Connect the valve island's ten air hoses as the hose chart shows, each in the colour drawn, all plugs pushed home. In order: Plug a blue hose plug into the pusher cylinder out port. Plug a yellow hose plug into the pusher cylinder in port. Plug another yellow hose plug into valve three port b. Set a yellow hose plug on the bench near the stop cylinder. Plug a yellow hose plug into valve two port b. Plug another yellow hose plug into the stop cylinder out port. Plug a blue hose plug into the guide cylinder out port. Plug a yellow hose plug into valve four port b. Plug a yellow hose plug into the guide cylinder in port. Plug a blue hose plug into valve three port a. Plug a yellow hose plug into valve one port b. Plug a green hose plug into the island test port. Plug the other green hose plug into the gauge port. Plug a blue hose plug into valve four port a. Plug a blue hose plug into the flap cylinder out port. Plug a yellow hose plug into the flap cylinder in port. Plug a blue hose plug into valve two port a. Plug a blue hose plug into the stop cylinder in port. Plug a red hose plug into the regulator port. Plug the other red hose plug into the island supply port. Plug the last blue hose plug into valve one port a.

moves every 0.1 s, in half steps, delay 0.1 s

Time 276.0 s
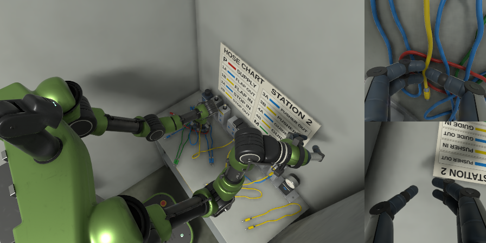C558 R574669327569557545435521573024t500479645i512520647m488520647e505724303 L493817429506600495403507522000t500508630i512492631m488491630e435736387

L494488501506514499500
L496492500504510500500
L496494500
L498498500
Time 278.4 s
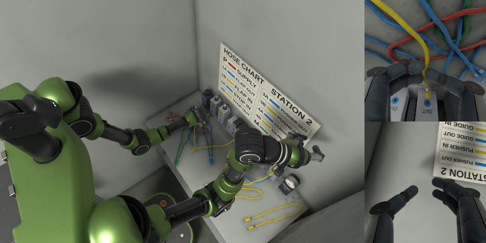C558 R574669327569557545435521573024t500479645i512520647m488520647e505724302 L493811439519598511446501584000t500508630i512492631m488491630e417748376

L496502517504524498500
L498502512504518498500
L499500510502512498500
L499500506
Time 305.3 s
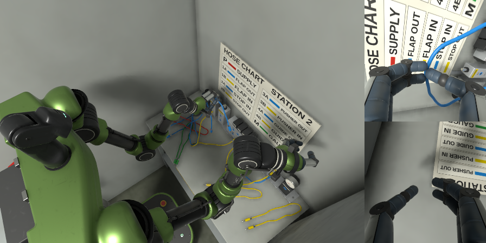C558 R574680327569557545435521573024t500479645i512520647m488520647e505734303 L515722415581527552484595474000t500509629i512495631m488494631e421757371

hold
hold
hold
hold
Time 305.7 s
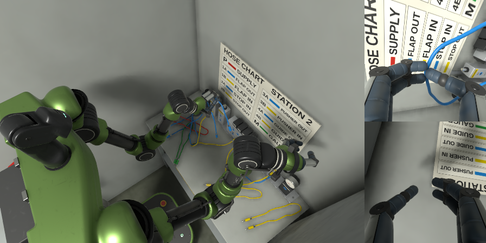C558 R574680327569557545435521573024t500479645i512520647m488520647e505734303 L515722415581527552484595474000t500509629i512495631m488494631e421757371

hold
hold
hold
hold
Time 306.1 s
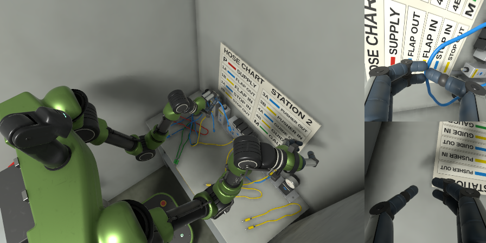C558 R574680327569557545435521573024t500479645i512520647m488520647e505734303 L515722415581527552484595474000t500509629i512495631m488494631e421757371

hold
hold
hold
hold
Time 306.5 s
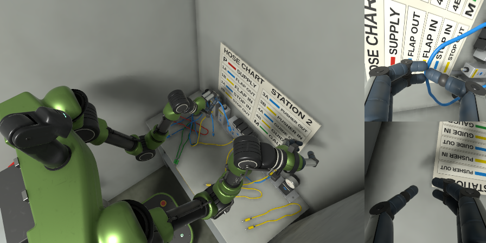C558 R574680327569557545435521573024t500479645i512520647m488520647e505734303 L515722415581527552484595474000t500509629i512495631m488494631e421757371

hold
hold
hold
hold
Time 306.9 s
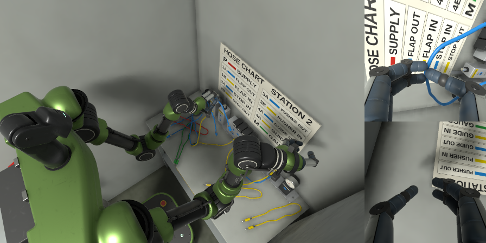C558 R574680327569557545435521573024t500479645i512520647m488520647e505734303 L515722415581527552484595474000t500509629i512495631m488494631e421757371

hold
hold
hold
hold
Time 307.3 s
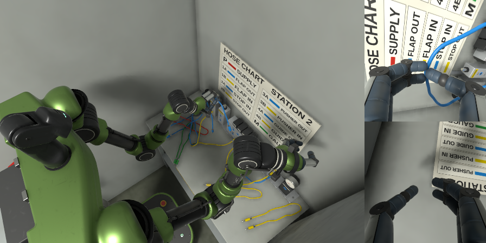C558 R574680327569557545435521573024t500479645i512520647m488520647e505734303 L515722415581527552484595474000t500509629i512495631m488494631e421757371

hold
hold
hold
hold
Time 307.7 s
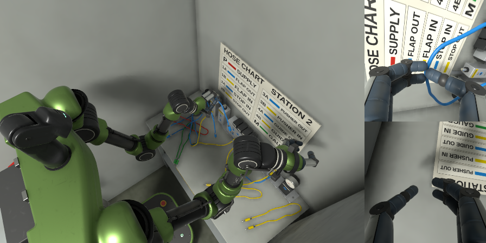C558 R574680327569557545435521573024t500479645i512520647m488520647e505734303 L515722415581527552484595474000t500509629i512495631m488494631e421757371

hold
hold
hold
hold
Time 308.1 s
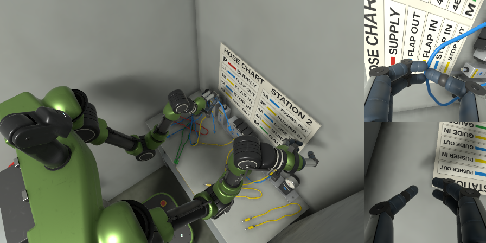C558 R574680327569557545435521573024t500479645i512520647m488520647e505734303 L515722415581527552484595474000t500509629i512495631m488494631e421757371

hold
hold
L501508508496500500500
L504520518494498503500
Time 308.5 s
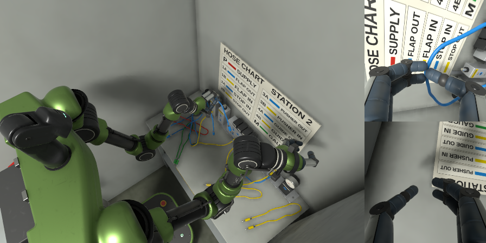C558 R574680327569557545435521573024t500479645i512520647m488520647e505734303 L515722415581528552484595474000t500509629i512495631m488494631e421757372

L507538527489498507500
L508552529487498512500
L500558516487498512500
L489556493491500509500
